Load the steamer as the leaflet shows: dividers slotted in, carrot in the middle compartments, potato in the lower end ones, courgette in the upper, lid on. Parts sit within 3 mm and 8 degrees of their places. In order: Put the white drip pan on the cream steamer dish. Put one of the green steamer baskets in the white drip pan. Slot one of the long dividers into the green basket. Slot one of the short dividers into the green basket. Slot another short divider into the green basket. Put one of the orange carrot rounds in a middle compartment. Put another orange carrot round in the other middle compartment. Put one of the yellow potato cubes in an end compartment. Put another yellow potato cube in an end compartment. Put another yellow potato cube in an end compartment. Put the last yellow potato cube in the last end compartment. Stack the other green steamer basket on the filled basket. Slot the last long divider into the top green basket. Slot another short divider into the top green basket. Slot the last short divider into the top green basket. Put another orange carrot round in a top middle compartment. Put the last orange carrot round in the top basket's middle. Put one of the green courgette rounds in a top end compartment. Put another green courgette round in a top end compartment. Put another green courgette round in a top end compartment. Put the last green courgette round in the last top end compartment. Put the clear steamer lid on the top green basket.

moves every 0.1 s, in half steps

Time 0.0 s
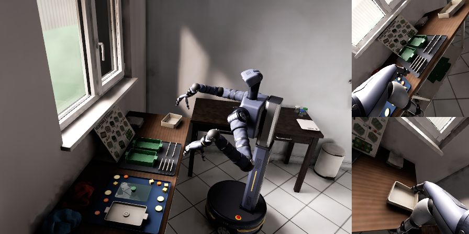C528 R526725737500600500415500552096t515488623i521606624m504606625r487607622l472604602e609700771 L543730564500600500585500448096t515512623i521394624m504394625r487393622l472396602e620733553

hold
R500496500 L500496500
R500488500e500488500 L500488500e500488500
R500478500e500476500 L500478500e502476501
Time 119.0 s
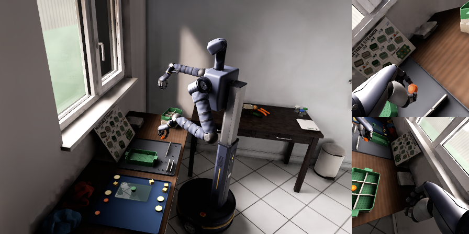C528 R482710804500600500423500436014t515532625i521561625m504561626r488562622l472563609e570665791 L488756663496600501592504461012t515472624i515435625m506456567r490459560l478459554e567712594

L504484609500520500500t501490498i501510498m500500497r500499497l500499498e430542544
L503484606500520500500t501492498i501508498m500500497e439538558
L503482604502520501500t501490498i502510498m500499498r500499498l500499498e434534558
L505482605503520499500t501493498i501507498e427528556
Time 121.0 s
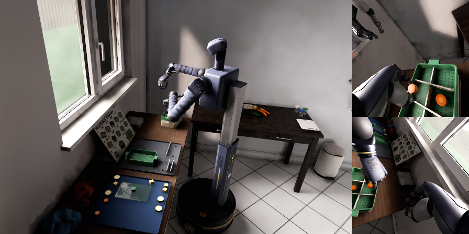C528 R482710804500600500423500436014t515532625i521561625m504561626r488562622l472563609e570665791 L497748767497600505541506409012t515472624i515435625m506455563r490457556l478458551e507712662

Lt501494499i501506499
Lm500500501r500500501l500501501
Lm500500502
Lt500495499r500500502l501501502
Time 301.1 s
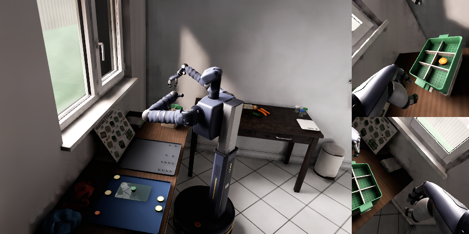C528 R503710813500600500401500484014t515532625i521561625m504561626r488562622l472563609e584686772 L493737732500600501560501420019t515477624i515430625m507457572r490460565l479461559e461707648

L435500411498480499500m500500502e466504417
L435498411498480499500e470500414
L434500413498478499500e473494411
L434502413497478501500
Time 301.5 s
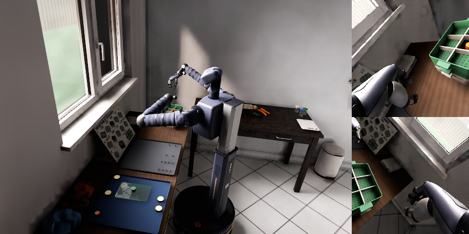C528 R503710813500600500401500484014t515532625i521561625m504561626r488562622l472563609e584687772 L477737710500600501574500432019t515477624i515430625m507457574r490460566l479461559e454707628

L435502409497480501500
L437502405500480500500
L438502408500480500500
L440500408498480499500
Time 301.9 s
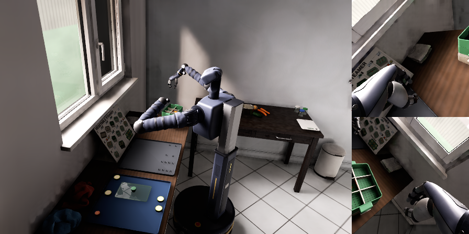C528 R503710813500600500401500484014t515532625i521561625m504561626r488562622l472563609e584687772 L463738690500600501583500444019t515477624i515430625m507457574r490460566l479461559e452706605

L440500408498478499500e511476398
L440498408500478500500e518468396
L440498408500480500500
L437500410500480500500
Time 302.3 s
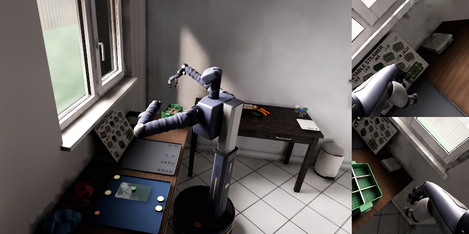C528 R504710813500600500401500484014t515532625i521561625m504561626r488562622l472563609e584687772 L449737669500600501591500459019t515477624i515430625m507457574r490460566l479461559e456700582

L437500412498480499500
L435500411498480499500
L435500409500478500500
L439500406499478502500
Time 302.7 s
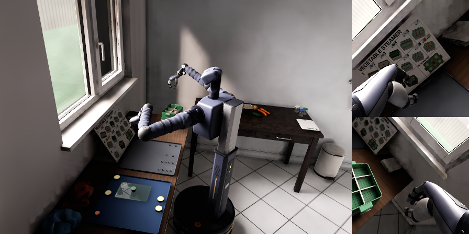C528 R503710813500600500401500484014t515532625i521561625m504561626r488562622l472563609e584687772 L435738649500600500597500474019t515477624i515430625m507457574r490460566l479461559e466693563

L446504404499478502500
L450508403500478500500
L456510399500478500500
L462510393500478500500
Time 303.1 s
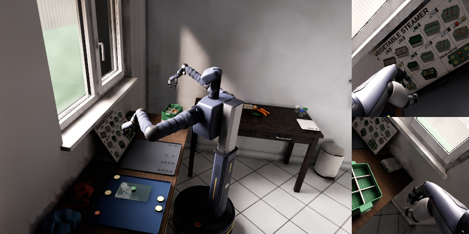C528 R503710813500600500401500484014t515532625i521561625m504561626r488562622l472563609e584687772 L425739627500600500600500490019t515477624i515430625m507457574r490460566l479461559e477684550

L473514392500478500500
L480516394500478500500e558466460
L485518394500478500500
L487518394499478502500
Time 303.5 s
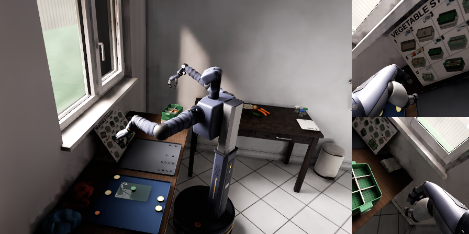C528 R503710813500600500401500484014t515532625i521561625m504561626r488562622l472563609e584686772 L421743606500600501600500505019t515477624i515430625m507457574r490460566l479461559e490676541

L487520392497478501500
L485518392500478500500
L485518394500478500500
L487520394500478500500
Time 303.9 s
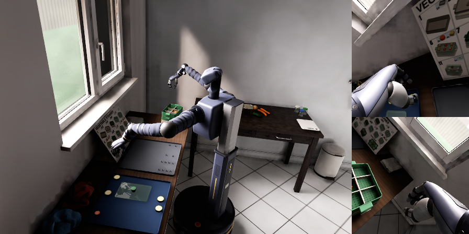C528 R504710813500600500401500484014t515532625i521561625m504561626r488562622l472563609e584687772 L418747583500600500598500522019t515477624i515430625m507457574r490460566l479461559e499670538

L489522395500476500500e524494491
L488522397500476500500e520498492
L489520395500478500500e514494496
L488518391498478499500e509498497
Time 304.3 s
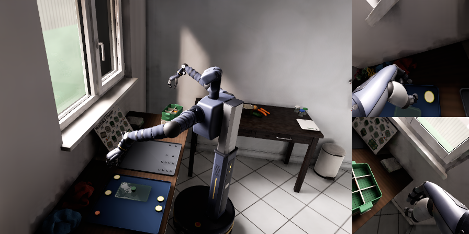C528 R503710813500600500401500484014t515532625i521561625m504561626r488562622l472563609e584687772 L415752556500600501592500540019t515477624i515430625m507457574r490460566l479461559e504668536

L488518391498478499500
L488518391499478502500
L488520391499478502500
L487520392498478499500
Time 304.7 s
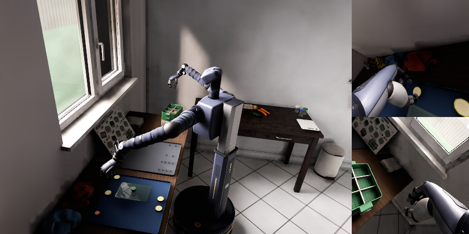C528 R504710813500600500401500484014t515532625i521561625m504561626r488562622l472563609e584686772 L412757532500600501583500555019t515477624i515430625m507457574r490460566l479461559e504669536

L489520395498478499500
L489520395500478500500
L490520396499478502500
L491522394497478501500
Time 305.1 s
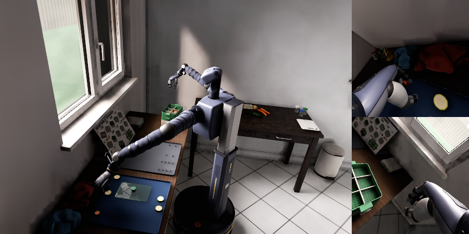C528 R503710813500600500401500484014t515532625i521561625m504561626r488562622l472563609e584686772 L410761508500600501573500568019t515477624i515430625m507457574r490460566l479461559e498673537

L492524396498478499500
L491522406500480500500
L493522432500486500500
L494520460497492501500
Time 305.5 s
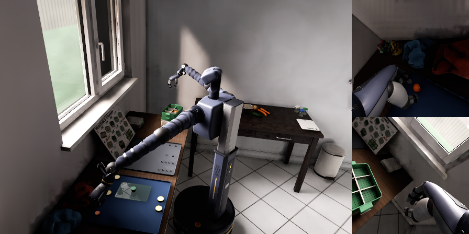C528 R503710813500600500401500484014t515532625i521561625m504561626r488562622l472563609e584686772 L408766491500600501564499577019t515477624i515430625m507457574r490460566l479461559e490682541

L496512482497496501500
L498502493
hold
L500500500
hold
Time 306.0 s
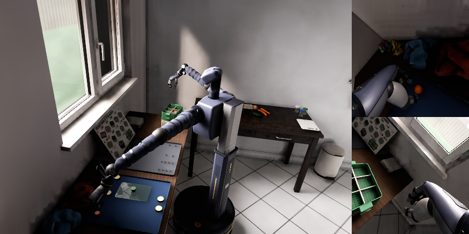C528 R504710813500600500401500484014t515532625i521561625m504561626r488562622l472563609e584686772 L408767489500600500563500578019t515477624i515430625m507457574r490460566l479461559e488684542

hold
hold
L496522499t500503500i500496500
L493542496
L492544497i500497500
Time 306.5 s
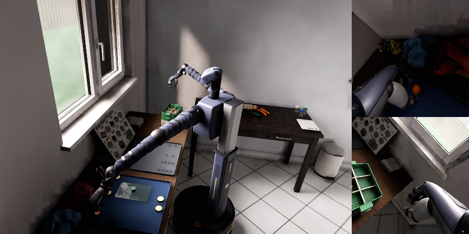C528 R504710813500600500401500484014t515532625i521561625m504561626r488562622l472563609e584686772 L407772489500600500563500578022t515479624i515428625m507457574r490460566l479461559e484687544

L496534499
L501518498
L503504499
hold
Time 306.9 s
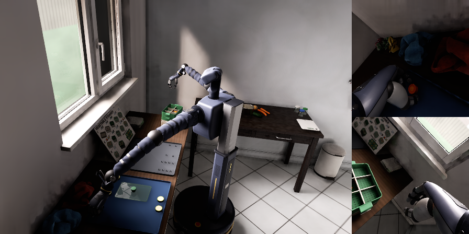C528 R503710813500600500401500484014t515532625i521561625m504561626r488562622l472563609e584686772 L407777488500600500563500578023t515480624i515427625m507457574r490460566l479461559e481690547

hold
Lt500495500i500504500
Li500505500
Lt500495500i500505500
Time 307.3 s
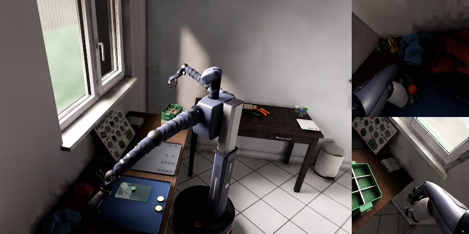C528 R503710813500600500401500484014t515532625i521561625m504561626r488562622l472563609e584686772 L407777488500600500563500578019t515477624i515429625m507457574r490460566l479461559e481690547

Lt500496500i500505500
Lt500496500i500505500
Lt499500500i500501500
Lt500490497i501510497m500500499r500500499
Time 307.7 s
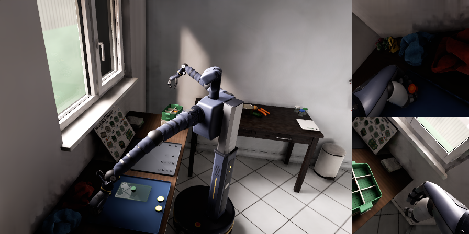C528 R503710813500600500401500484014t515532625i521561625m504561626r488562622l472563609e584686772 L407777488500600500563500578014t515474624i515433626m507457574r490460566l479461559e481690547

Lt502479493i503521492m500500497r500500497l500500498
Lt503472490i504527489l501500497
Lt503472490i505527489m500500497r500500497
L501496503t503472489i505528488m500500497r500500497l501499497e496492501
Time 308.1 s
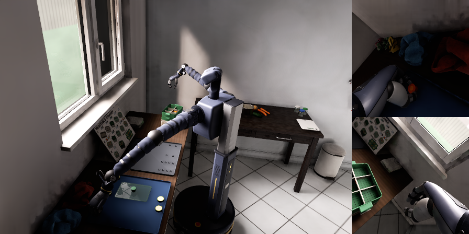C528 R503710813500600500401500484014t515532625i521561625m504561626r488562622l472563609e584686772 L407777488500600500563500578010t515471624i515436625m507457571r491460563l479461556e481690547

L501480509501500498500t503473490i505527489m500500497
L504464520501502498500t503475491i505524491m500500497r500500497l500500498
L511460548500510500500t502478492i502523491m500500497r499500497l500500498
L514466578499518502500t503480493i500521492m500500497l500500498
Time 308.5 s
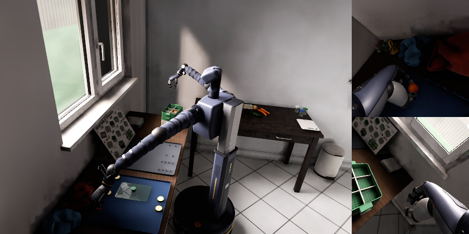C528 R503710813500600500401500484014t515532625i521561625m504561626r488562622l472563609e584686772 L408771494501600500565499576010t514471624i520435625m507457568r491460560l479461554e487683542

L513470599499522502500t504481494i499520493m500500497r500499498l500499498
L513476608500522500500t504482494i502519494m500500497r500499498
L514478610500522500500t503483495i503517495m500499498l500499499
L516480611502522501500t502485495i502515495m500499498r500499499l500499499
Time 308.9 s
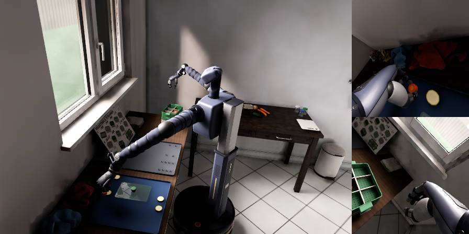C528 R503710813500600500401500484014t515532625i521561625m504561626r488562622l472563609e584686772 L411764519499600499578501562011t516471624i516435625m507456564r490459557l479459552e496671539

L518482609502522501500t501486496i502515495
L520484610502522501500t501487497i502514496m500499499r500499499l500499499
L518484609503522499500t501484496i502516495r499499499
L517484609501522498500t501482495i502517495
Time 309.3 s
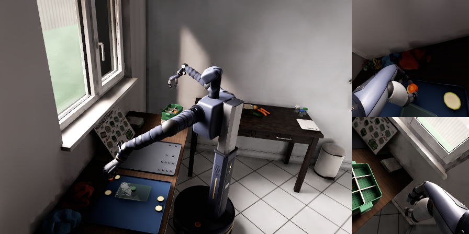C528 R504710813500600500401500484014t515532625i521561625m504561626r488562622l472563609e584686772 L415761541499600499586501550012t516472624i516435625m507455563r490458556l478458551e501667537

L516486611500524500500t501481494i502518494r499499499
L516486611502524501500t501482495
L516482611503522499500t501484495i503517495r500499500
L514480610501522498500t501485496i503516496
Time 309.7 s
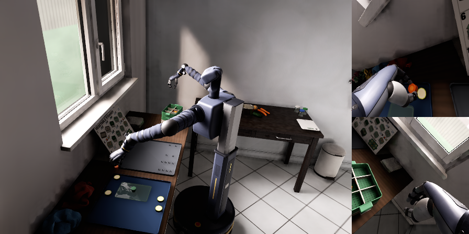C528 R504710813500600500401500484014t515532625i521561625m504561626r488562622l472563609e584686772 L418756568499600499595501533011t516471624i515435625m507455562r490457556l478458551e501667538

L514480610500522500500t500486496i502515496
L515478608500522500500i502514496e481520506
L515480606500522500500t500489497i501512496
L515482606500522500500t500491498i502510497
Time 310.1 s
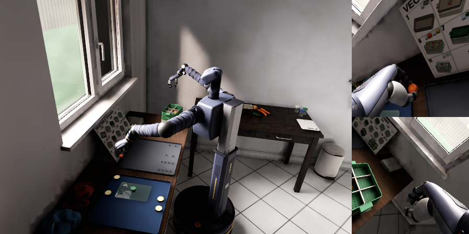C528 R504710813500600500401500484014t515532625i521561625m504561626r488562622l472563609e584687772 L421752589498600499598502518012t516471624i515435625m507455562r490457556l478458551e496671539

L515482606502522501500t500492498i501509497
L515484606502522501500t500491498
L517484607500522500500t501489497i502511497
L519482607500522500500t501486496i502513496
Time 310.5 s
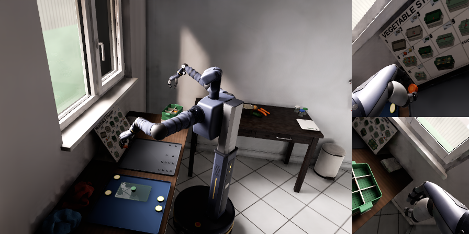C528 R503710813500600500401500484014t515532625i521561625m504561626r488562622l472563609e584687772 L424748613498600500600502502012t516472624i515435625m507455562r490457556l478458551e486677544

L522482606500522500500t501485496i503515496
L527484604500522500500t501484495i503517495
L534486602502522501500t501483495
L538488601502522501500
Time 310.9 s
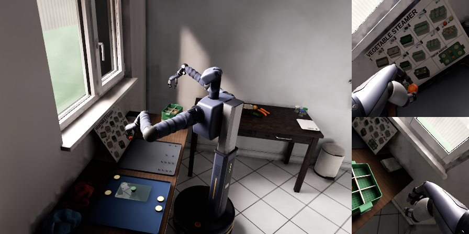C528 R503710813500600500401500484014t515532625i521561625m504561626r488562622l472563609e584687772 L431745639497600500598503483011t515471624i516436625m507455563r490457556l478458551e474687553

L542490601500522500500t501484495i501516495
L548494598500522500500e450542568
L549494599502522501500t501489497i501511497e454538575
L549492599502522501500t501495499i501506499e457540585
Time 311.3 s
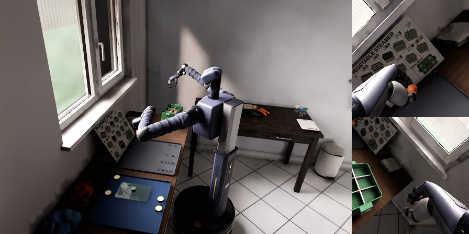C528 R503710813500600500401500484014t515532625i521561625m504561626r488562622l472563609e584686772 L441743661497600501594503466012t515472624i515435625m507455562r490457556l478458551e463697568

L552494597500522500500i501505499m500500501l500500501e460538588
L554494598500522500500m500501502r500500501l501501501e465532598
L555494601500522500500t500495499r500501502l501501502
L554494602502522501500m500501502e477520606
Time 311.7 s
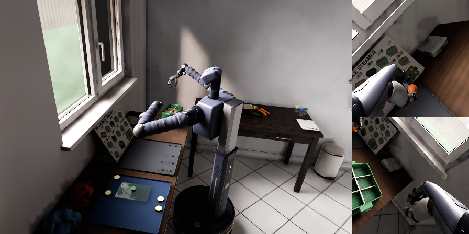C528 R503710813500600500401500484014t515532625i521561625m504561626r488562622l472563609e584686772 L453742683497600501587503451012t515472624i515435625m507456564r490458557l479459552e455705589

L553492602502522501500m500500502r500501502e484510606
L551490599502522501500i500505499l500500501e491510602
L552490597502522501500e498508601
L550492597502520501500i501506499e505504601
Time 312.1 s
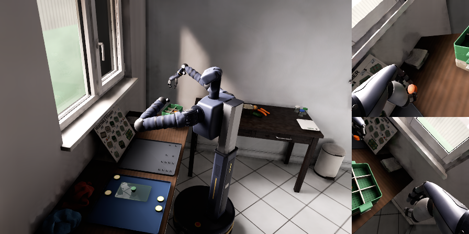C528 R503710813500600500401500484014t515532625i521561625m504561626r488562622l472563609e584687772 L463740702497600502579504439012t515472624i515435626m507456566r490458559l478459553e452707612

L549490599502520501500
L549490599502522501500
L551492599502522501500t500494499
L554494598502522501500
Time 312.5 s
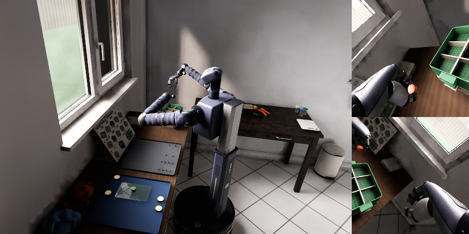C528 R503710813500600500401500484014t515532625i521561625m504561626r488562622l472563609e584687772 L476738727497600503567504425012t515472624i516435626m507456566r490458559l478459553e456707634

L556492597502522501500e530490586
L554492596502522501500e535482585
L553494595502522501500t501495499i500505498
L550494597502520501500t501496499
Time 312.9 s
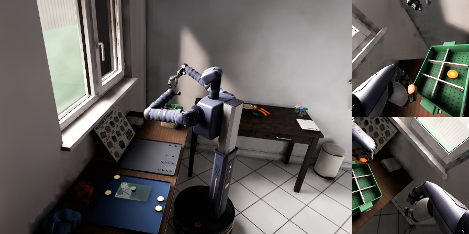C528 R504710813500600500401500484014t515532625i521561625m504561626r488562622l472563609e584687772 L488737749497600504553504415012t515472624i515435625m507456566r490458559l478459553e464705653

L547494594502520501500i500504499m500500501
L545496587502520501500t501493498i501507498r500500501
L534502564503516499500t501488497i502511497r500499500
L522508537503510499500t501485496i503515496m500500498r500499499l500500499
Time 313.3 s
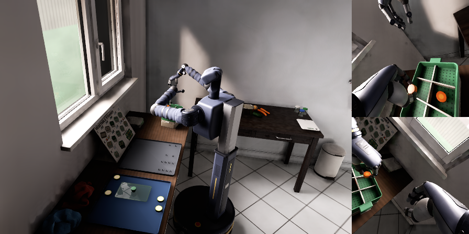C528 R504710813500600500401500484014t515532625i521561625m504561626r488562622l472563609e584687772 L496736765498600504542504409011t516472624i515435625m507456567r490458559l478459554e474703667

L508508515t501483495i503517495r500499498
L501504504t500487497i501513497m500500497r500499497l500499498
L499502502502500501500t500493498i500507498m500499498
Lt500494499i500506499
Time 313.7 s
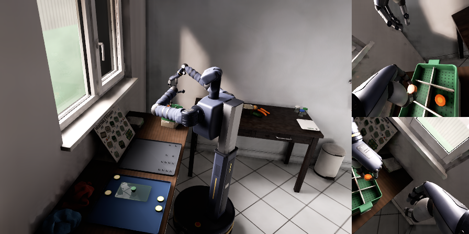C528 R503710813500600500401500484014t515532625i521561625m504561626r488562622l472563609e584687772 L497737767498600505541505409011t516471624i515435625m507456564r490457557l478458552e476704669

L500500500t500496499i501505499m500500501r500501500l501500500
Lt500496499i501504499r500501502l501501501
Lm499501503l501501502
Lt500496499i500504499m499500503r500501503
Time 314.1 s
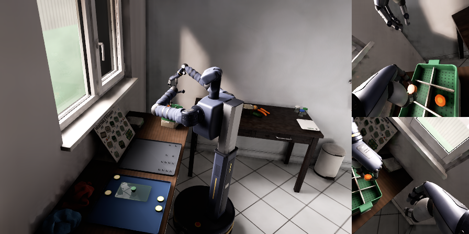C528 R503710813500600500401500484014t515532625i521561625m504561626r488562622l472563609e584687772 L497738767498600505541505409012t515472624i516435626m507456565r490458558l479459552e476704669

Ll500501502
hold
hold
L502514501
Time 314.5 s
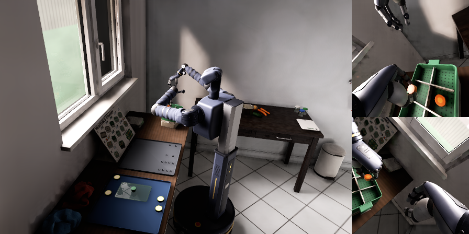C528 R504710813500600500401500484014t515532625i521561625m504561626r488562622l472563609e584687772 L497738767498600505541506409012t515472624i515435626m506456567r490459560l478460554e476704669

L506530502
L506538502e504510501
L504538501e503512499
L500532500
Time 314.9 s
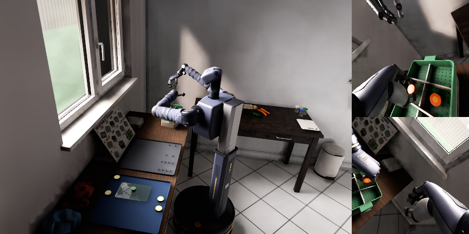C528 R504710813500600500401500484014t515532625i521561625m504561626r488562622l472563609e584686772 L498746767498600505541505409012t515472624i515435626m506456567r490459560l478460554e477707669

L499524497
L499512497
L500506500
hold
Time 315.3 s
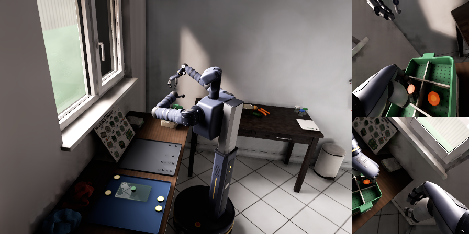C528 R503710813500600500401500484014t515532625i521561625m504561626r488562622l472563609e584687772 L498749767498600505541505409012t515472624i515435626m506456567r490459560l478460554e477709668

hold
L501500498
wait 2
L500500500
hold
Lt500499500i500502500
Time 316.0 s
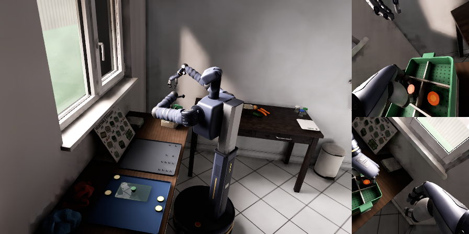C528 R504710813500600500401500484014t515532625i521561625m504561626r488562622l472563609e584687772 L498749767498600505541505409012t515472624i515435626m506456567r490459560l478460554e477709668

Lt500501500i500499500
Lt500502500i500498500
Lt500503500i500497500
Lt500503500i500497500
